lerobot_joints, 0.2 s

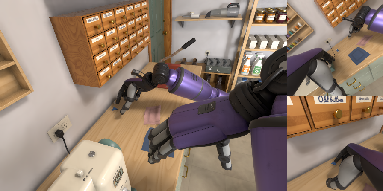R joints 130 19 -62 41 52 -74 79, 1257 -344 953, 44 46 -77, 68 -73 -6, 58, tips 26 23 218, 27 140 220, 10 76 130, -17 70 116, -37 68 104. L joints 146 3 -57 70 69 -116 59, 807 -16 1102, 0 0 -100, -100 0 0, 168, tips 26 19 216, 37 -182 218, 7 -183 219, -22 -184 213, -49 -181 180. Torso joints 19. Camera 796 311 1538, 35 -75 -56, -93 -37 -8
{"right_j1.pos": 129.6, "right_j2.pos": 19.4, "right_j3.pos": -61.8, "right_j4.pos": 40.9, "right_j5.pos": 52.5, "right_j6.pos": -73.6, "right_j7.pos": 79.3, "right_grip.pos": 35, "right_thumb_x.pos": 26.1, "right_thumb_y.pos": 23.4, "right_thumb_z.pos": 217.8, "right_index_x.pos": 26.7, "right_index_y.pos": 139.7, "right_index_z.pos": 219.6, "right_middle_x.pos": 10.3, "right_middle_y.pos": 76.2, "right_middle_z.pos": 130.4, "right_ring_x.pos": -17.4, "right_ring_y.pos": 70.0, "right_ring_z.pos": 116.0, "right_little_x.pos": -37.0, "right_little_y.pos": 68.2, "right_little_z.pos": 104.5, "left_j1.pos": 146.2, "left_j2.pos": 3.3, "left_j3.pos": -57.3, "left_j4.pos": 69.9, "left_j5.pos": 68.8, "left_j6.pos": -116.5, "left_j7.pos": 59.1, "left_grip.pos": 100, "left_thumb_x.pos": 26.4, "left_thumb_y.pos": 18.6, "left_thumb_z.pos": 216.2, "left_index_x.pos": 36.8, "left_index_y.pos": -182.5, "left_index_z.pos": 218.3, "left_middle_x.pos": 7.0, "left_middle_y.pos": -183.1, "left_middle_z.pos": 219.2, "left_ring_x.pos": -21.9, "left_ring_y.pos": -183.9, "left_ring_z.pos": 212.8, "left_little_x.pos": -49.0, "left_little_y.pos": -180.9, "left_little_z.pos": 179.9, "t1.pos": 19.2}

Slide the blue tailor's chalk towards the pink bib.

{"right_j1.pos": 129.4, "right_j2.pos": 16.7, "right_j3.pos": -61.7, "right_j4.pos": 35.5, "right_j5.pos": 51.1, "right_j6.pos": -70.6, "right_j7.pos": 80.4, "right_grip.pos": 35, "right_thumb_x.pos": 26.0, "right_thumb_y.pos": 23.5, "right_thumb_z.pos": 217.8, "right_index_x.pos": 26.8, "right_index_y.pos": 139.7, "right_index_z.pos": 219.6, "right_middle_x.pos": 10.3, "right_middle_y.pos": 76.3, "right_middle_z.pos": 130.5, "right_ring_x.pos": -17.5, "right_ring_y.pos": 70.0, "right_ring_z.pos": 115.9, "right_little_x.pos": -36.6, "right_little_y.pos": 68.3, "right_little_z.pos": 104.6, "left_j1.pos": 146.2, "left_j2.pos": 3.3, "left_j3.pos": -57.2, "left_j4.pos": 69.9, "left_j5.pos": 68.9, "left_j6.pos": -116.5, "left_j7.pos": 59.1, "left_grip.pos": 100, "left_thumb_x.pos": 26.4, "left_thumb_y.pos": 18.6, "left_thumb_z.pos": 216.2, "left_index_x.pos": 36.8, "left_index_y.pos": -182.5, "left_index_z.pos": 218.3, "left_middle_x.pos": 7.0, "left_middle_y.pos": -183.1, "left_middle_z.pos": 219.2, "left_ring_x.pos": -21.9, "left_ring_y.pos": -183.9, "left_ring_z.pos": 212.8, "left_little_x.pos": -49.0, "left_little_y.pos": -180.9, "left_little_z.pos": 179.9, "t1.pos": 19.6}
